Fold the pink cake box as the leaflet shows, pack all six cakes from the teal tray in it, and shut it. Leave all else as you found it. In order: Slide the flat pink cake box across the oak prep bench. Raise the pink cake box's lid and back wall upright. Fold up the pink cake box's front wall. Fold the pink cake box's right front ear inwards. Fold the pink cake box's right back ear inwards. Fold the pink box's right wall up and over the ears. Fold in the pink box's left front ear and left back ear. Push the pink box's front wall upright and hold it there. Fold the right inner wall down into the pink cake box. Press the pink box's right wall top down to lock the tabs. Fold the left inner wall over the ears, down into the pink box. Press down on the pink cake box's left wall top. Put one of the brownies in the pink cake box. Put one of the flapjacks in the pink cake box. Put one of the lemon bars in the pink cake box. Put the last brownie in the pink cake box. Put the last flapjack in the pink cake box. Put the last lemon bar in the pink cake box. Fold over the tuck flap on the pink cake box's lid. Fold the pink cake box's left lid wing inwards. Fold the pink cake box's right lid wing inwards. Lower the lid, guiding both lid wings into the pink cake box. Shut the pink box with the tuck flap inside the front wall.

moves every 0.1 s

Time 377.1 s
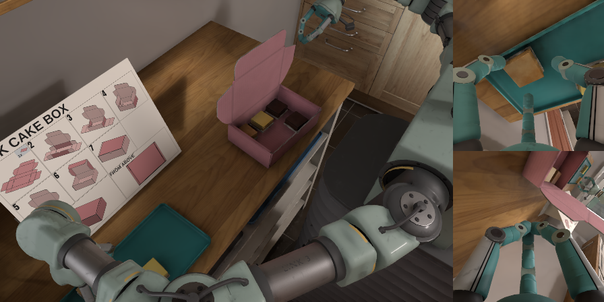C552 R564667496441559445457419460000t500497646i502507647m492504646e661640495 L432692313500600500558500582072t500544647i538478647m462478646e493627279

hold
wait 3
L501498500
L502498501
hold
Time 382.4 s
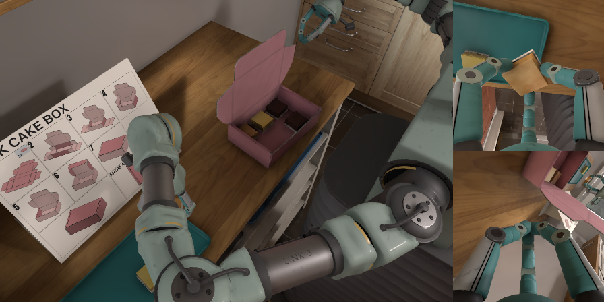C552 R564667496441559445457419460000t500497646i502507647m492504646e661640495 L472678352499600500494500600048t500527646i530484647m469484647e491622285

L545496544501479499500
L546496544501479500500m510502498
L548496544501479500500
L549497545500480500500
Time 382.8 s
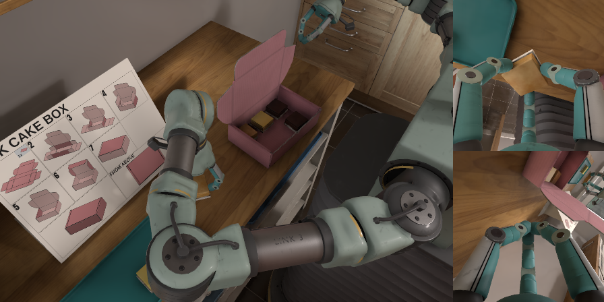C552 R564667496441559445457419460000t500497646i502507647m492504646e661639495 L484677365500600500474500597048t500527646i530484647m469484647e487622297

L548498546500480500500t500499500
L548498547500480499500
L547498546500479499500
L546498545501480499500
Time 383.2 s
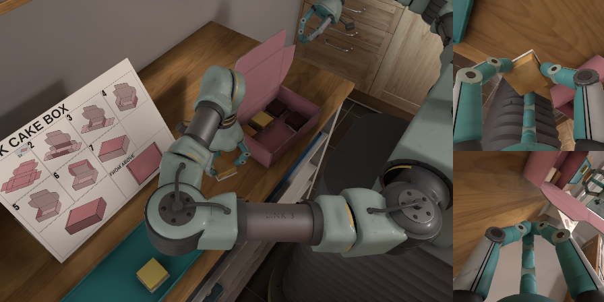C552 R564668496441559445457419460000t500497646i502507647m492504646e661639495 L501676383500600499451500587049t500527646i530485647m469484647e484623315

L544498543501482500500
L545498543501485500500
L545499544500488500500
L545500546500490500500
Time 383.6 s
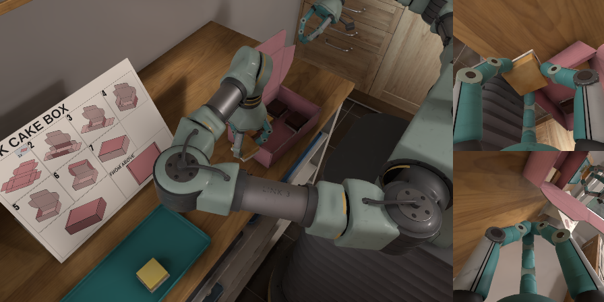C552 R564667496441559445457419460000t500497646i502507647m492504646e661639495 L514676396500600500437500578049t500527646i530485647m469484647e485625335

L542500546500491500500
L538499542501492500500
L534500536501493500500
L530509530501495500500
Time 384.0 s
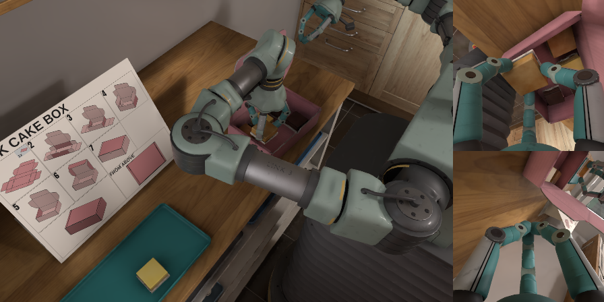C552 R564668497441558445457419460000t500497646i502507647m492504646e661639495 L527677411500600499430500571049t500527646i530485647m469484647e490625353

L526519524
L518526515
L510528508m510502497
L504526502
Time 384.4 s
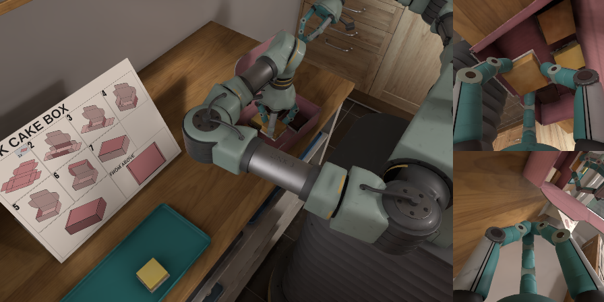C552 R564668496441558445457419460000t500497646i502507647m492504646e661639495 L534684419500600500427500568049t500527646i530485647m469484647e494631362

L502524498
L501516497
hold
hold
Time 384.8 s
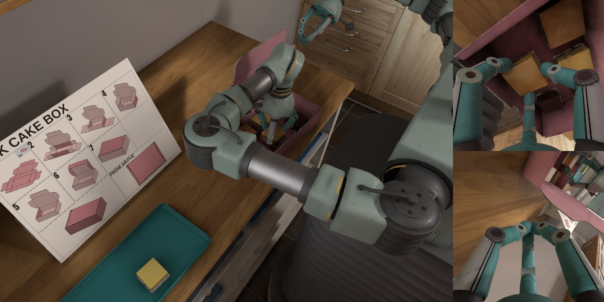C552 R564667496441559445457419460000t500497646i502507647m492504646e661639495 L535690419500600500427500569048t500527646i531485647m469484646e494635362

L500500498
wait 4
L500499498
hold
hold
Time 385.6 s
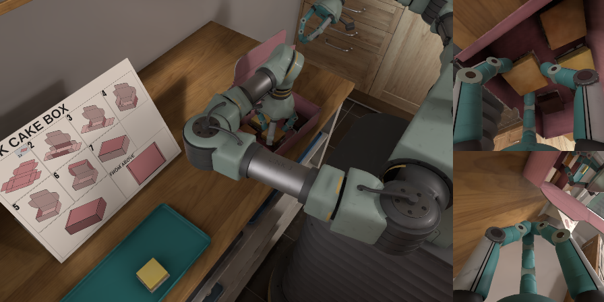C552 R564668496441558445457419460000t500497646i502507647m492504646e661639495 L535691418500600500427500569048t500527646i531485647m469484646e494635362

L500506499
L501513499
L502517500
L502516500
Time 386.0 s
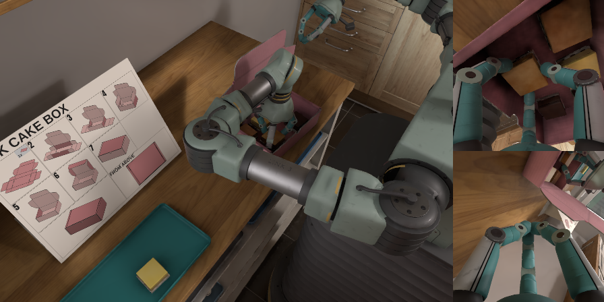C552 R564667496441558445457419460000t500497646i502507647m492504646e661639495 L535694419500600500427500568048t500527646i531485647m469484646e494638362

L502513499
L501510499
hold
L500502499
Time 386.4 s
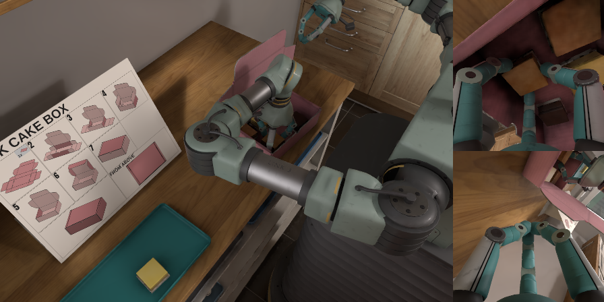C552 R564667496441558445457419460000t500497646i502507647m492504646e661639495 L535698419500600500427500569048t500527646i531485647m469484646e494640362

hold
hold
Lt500503500i503498500m497498500
Lt500502499
Lt500502499m497498500
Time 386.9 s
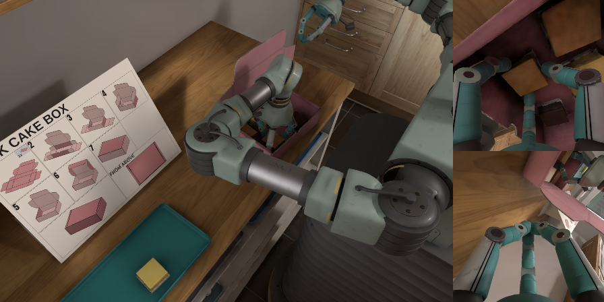C552 R564667496441558445457419460000t500497646i502507647m492504646e661639495 L535698419500600500427500569052t500529646i532484647m467483646e494641362

Lt500504500i503498500m497498500
L501499498t500504501i503498500m497498500
Li502498500m498498500
Lt500502501i501498500
hold
Lm500499500
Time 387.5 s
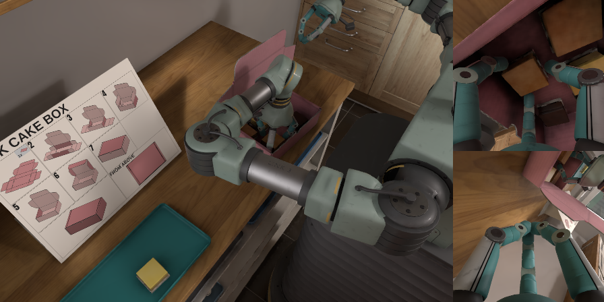C552 R564667496441558445457419460000t500497646i502507647m492504646e661639495 L535698419500600500427500569061t500534646i535480647m464480646e494641362

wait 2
L500497499495500505500
L501495500490500509500
L501493501486500513500
L502493502485500515500
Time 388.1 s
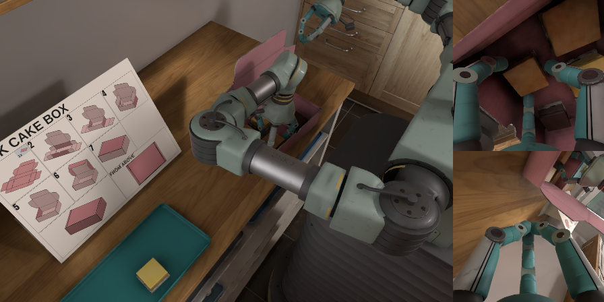C552 R564667496441559445457419460000t500497646i502507647m492504646e661639495 L535698419492599492427500569061t500534647i535480647m464480646e497636368

L501492503484500516500
L501492504484500516500
L498493506485500515500
L496495508485500515500
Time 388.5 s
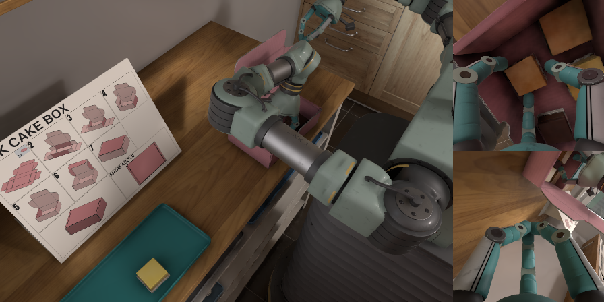C552 R564668496441558445457419460000t500497646i502507647m492504646e661639495 L535695420476594474427500569061t500534647i535480647m464480646e507627380

L495496507487500513500
L496496505488500512500
L496496500490500510500
L495497496491500509500
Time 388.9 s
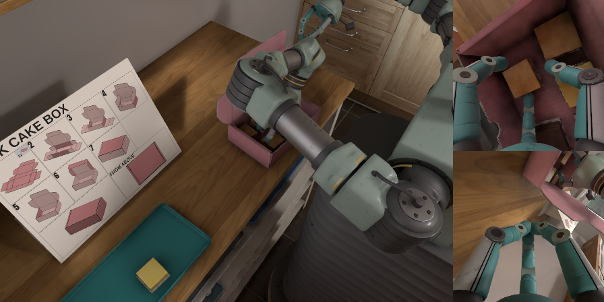C552 R564668496441558445457419460000t500497646i502507647m492504646e661639495 L533694422464585461427501568061t500534647i535480647m464480646e517622389

L493497493492500508500
L493497492492500508500
L493497491494500507500
L493498491495500506500
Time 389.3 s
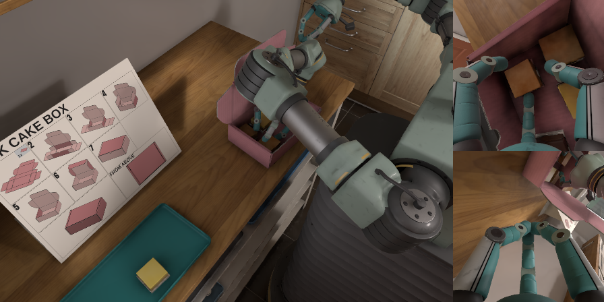C552 R564667496441558445457419460000t500497646i502507647m492504646e661639495 L531694420457577454427500568061t500534647i535480647m464480646e521620392

L493498491496500504500
L493498492497500503500
L495498494498500502500
hold
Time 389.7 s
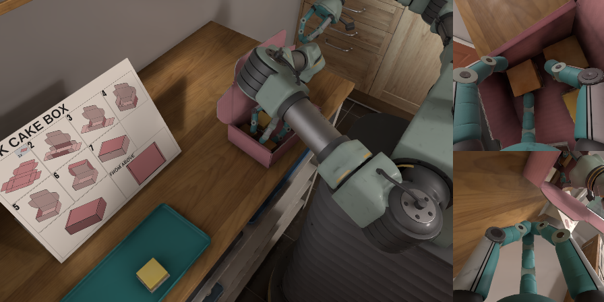C552 R564667496441558445457419460000t500497646i502507647m492504646e661639495 L528693417454574451427500568061t500534647i535480647m464480646e522619393

hold
hold
L502491499503500497500t500508500i501499499
L504484500507500493500t500510500i503498499m498498500
